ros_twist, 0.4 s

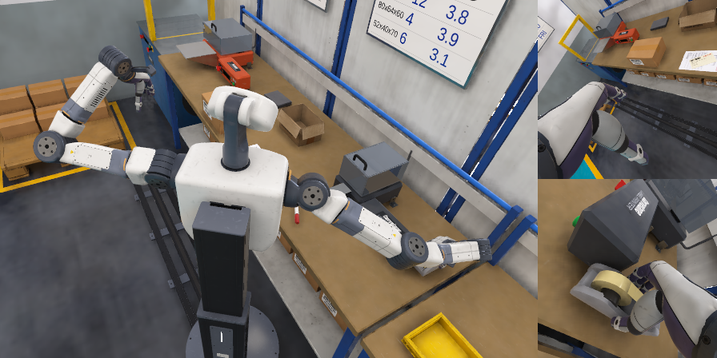R 215 -762 910, 6 -8 -99, 79 61 0, 52, tips 17 9 125, 22 75 126, 4 75 126, -12 75 121, -28 72 109. L 383 403 1347, 0 0 -100, -100 0 0, 96, tips 15 12 123, 21 -106 124, 4 -106 125, -13 -107 122, -28 -104 102. Base. Camera -673 -157 2055, 72 6 -69, 14 -99 6

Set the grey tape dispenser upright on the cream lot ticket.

right_twist: {linear: {x: -0.006, y: -0.005, z: 0.208}, angular: {x: 0.00, y: 0.00, z: 0.00}}
right_gripper: {position: 0.037}
right_thumb: {thumb_x: 0.000, thumb_y: 0.000, thumb_z: 0.000}
right_index: {index_x: 0.000, index_y: 0.000, index_z: 0.000}
right_middle: {middle_x: 0.000, middle_y: 0.000, middle_z: 0.000}
right_ring: {ring_x: 0.000, ring_y: 0.000, ring_z: 0.000}
right_little: {little_x: 0.000, little_y: 0.000, little_z: 0.000}
left_twist: {linear: {x: 0.000, y: 0.000, z: 0.000}, angular: {x: 0.00, y: 0.00, z: 0.00}}
left_gripper: {position: 0.096}
left_thumb: {thumb_x: 0.000, thumb_y: 0.000, thumb_z: 0.000}
left_index: {index_x: 0.000, index_y: 0.000, index_z: 0.000}
left_middle: {middle_x: 0.000, middle_y: 0.000, middle_z: 0.000}
left_ring: {ring_x: 0.000, ring_y: 0.000, ring_z: 0.000}
left_little: {little_x: 0.000, little_y: 0.000, little_z: 0.000}
cmd_vel: {linear: {x: 0.000, y: 0.000}, angular: {z: 0.000}}
